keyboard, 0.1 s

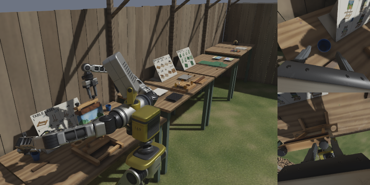R -334 647 1528, 18 98 -12, 58 0 81, 45. L -714 943 1265, -11 77 63, 99 0 16, 82. Base. Camera 1036, 0 38 93, 100 0 0

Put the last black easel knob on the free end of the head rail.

R> k1 q5 j1
